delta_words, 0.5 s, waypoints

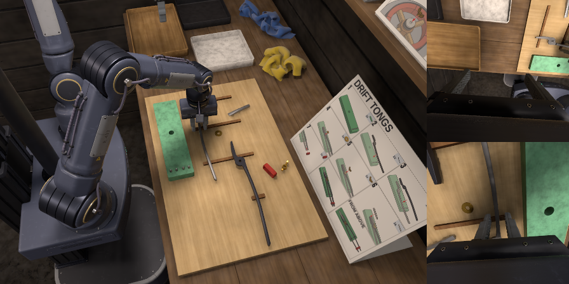R -40 889 702, 0 100 0, -99 0 -17, 28. L -167 639 990, 0 100 0, 25 0 -97, 110. Base. Camera 927, 1 81 58, 100 -1 0

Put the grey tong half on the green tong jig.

R right 1 up 4 tipaway 0 close 28 L right 0 tipaway 0 B500500500
